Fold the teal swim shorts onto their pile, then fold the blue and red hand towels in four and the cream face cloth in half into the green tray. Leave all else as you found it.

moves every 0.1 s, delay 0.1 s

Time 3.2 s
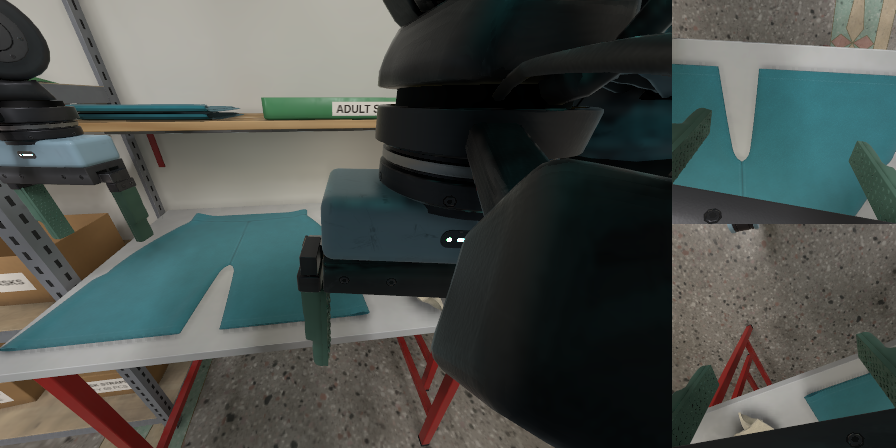C529 R516538274500600500400500506110e584518282 L421540316500600500400500506110e381498251 E503529

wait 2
L500501500
R500501500e501499500 Le500497500
Re502498499 Le499495500
Re502497499 Le499494500
Re502497499 Le499494500
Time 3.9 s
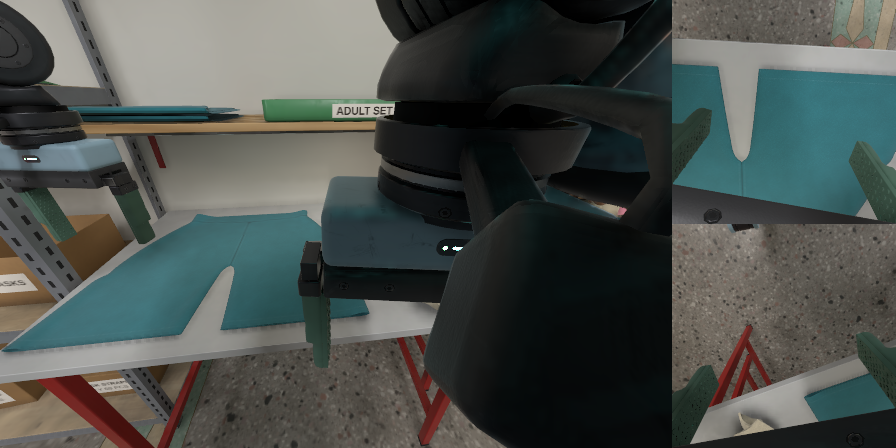C529 R516540274500600500400500506110e584519282 L421542316500600500400500506110e381498252 E503529

Re503496499 Le499492500
Re503495499 L500501500e499491500
Re503495498 Le499490500
R500501500e503494498 Le499489500
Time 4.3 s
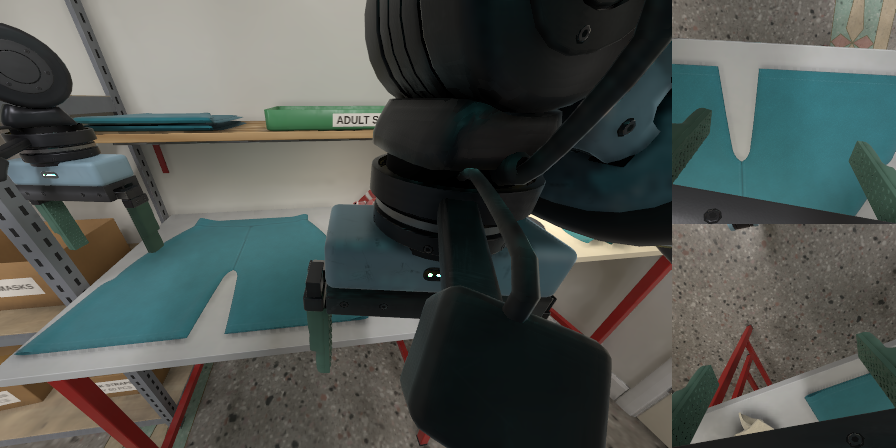C529 R516545276500600500400500506110e585522283 L421547318500600500400500506110e381500253 E503529

Re504493498 Le499488500
Re504493498 Le499488500
Re503493498 Le499488501
Re504493498 Le499487501
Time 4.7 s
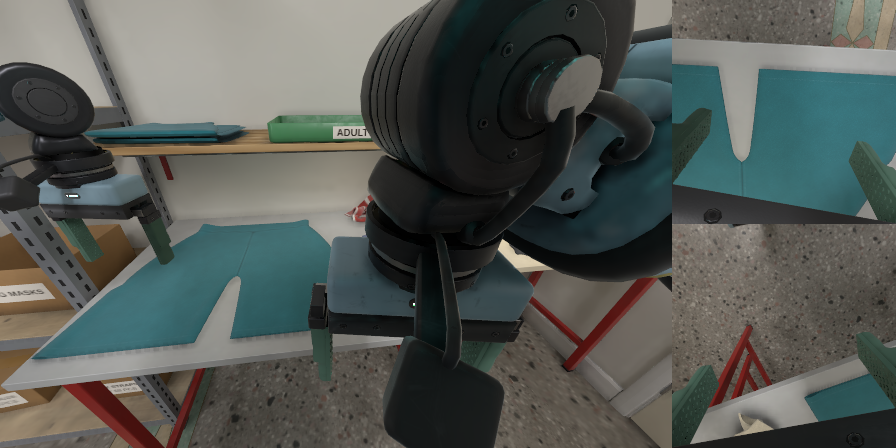C529 R516553278500600500400500506110e587527285 L421554320500600500400500506110e380502255 E503529

Re504492498 Le499487501
Re503492498 Le499487501
Re503492498 L500501500e499487501
Re503492497 Le500486501
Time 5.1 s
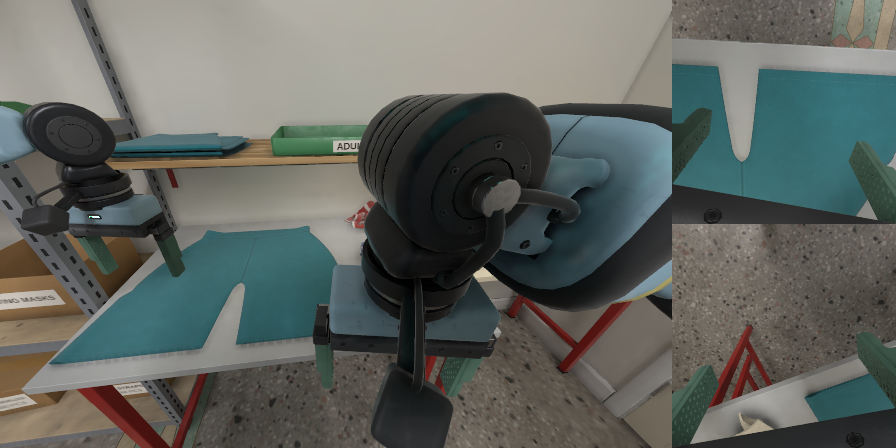C529 R516561280500600500400500506110e588532286 L421563323500600500400500506110e380505258 E503529

Re503492498 Le500487502
Re503492497 Le500487502
Re503491497 Le500486502
Re503491497 Le501485502
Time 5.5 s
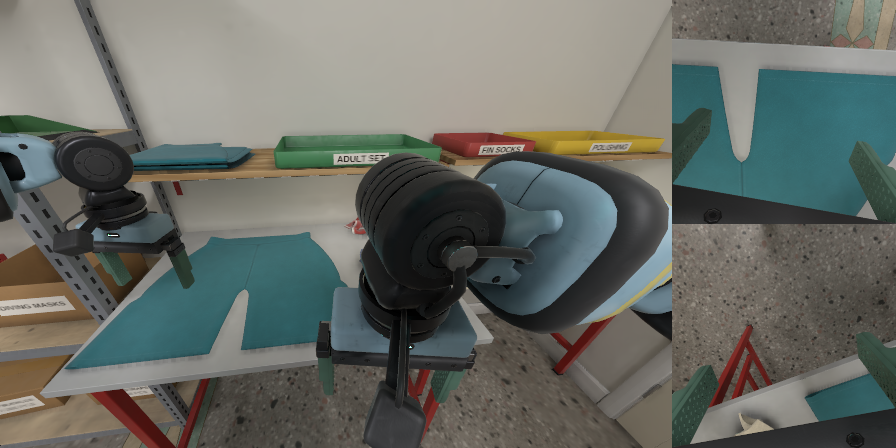C529 R516570283500600500400500506110e589537287 L421572325500600500400500506110e380508261 E503529

Re503491497 Le501486502
Re503491497 Le501487503
R500500499e503490496 Le501486503
Re503489495 Le502485503
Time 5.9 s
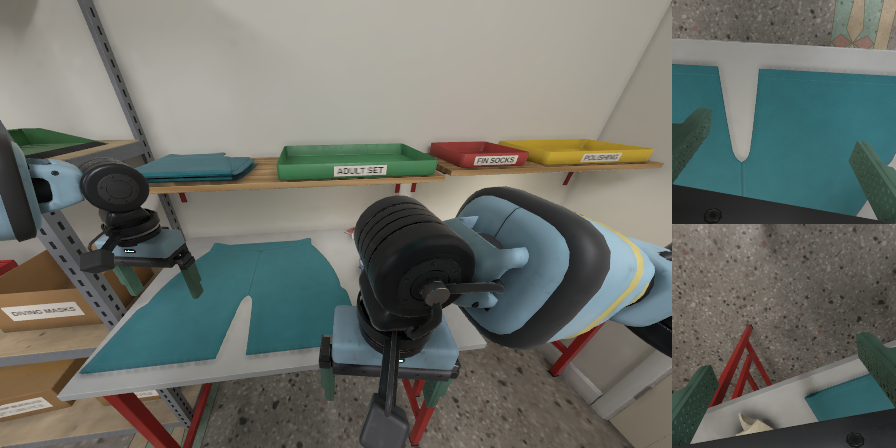C529 R516579285500600500400500506110e591542288 L422581327500600500400500506110e381510264 E503529

Re503489495 Le502485503
Re503488495 Le503484503
Re503488494 Le504485503
Re503488494 Le504486503
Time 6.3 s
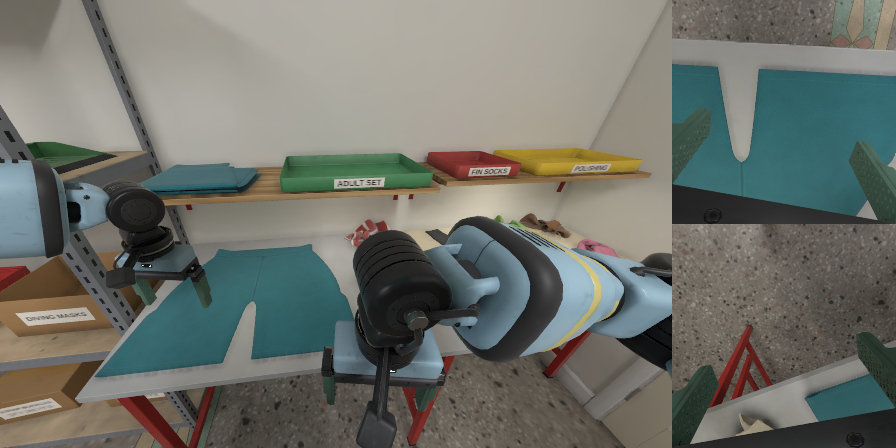C529 R517589288500600500400500506110e592547290 L422591331500600500400500506110e382514269 E503529

Re502488493 L499500500e504486503
Re502487493 Le504486503
R500499500e502488493 L500499500e504488502
Re501492495 Le504491502
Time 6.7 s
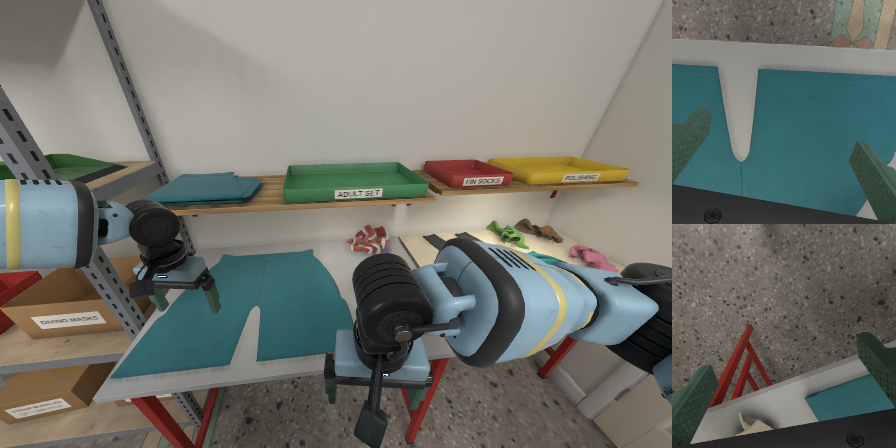C529 R517599293500600500400500506110e593551291 L422601335500600500400500506110e384518275 E503529

Re501493496 Le503492501
R500499500e501493496 L500498500e502494501
Re501493497 Le502495500
hold
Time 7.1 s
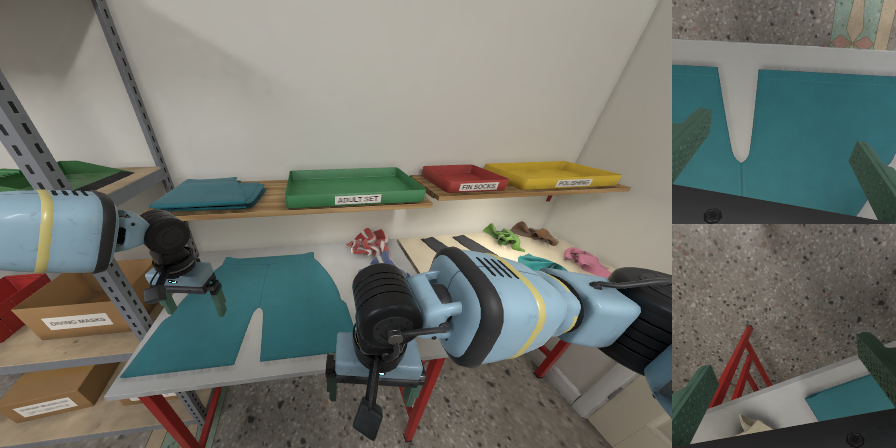C529 R517605296500600500400500506110e593554293 L422607338500600499400500506110e385520279 E503529

R500499500
Re500498499 Le500498499
hold
hold
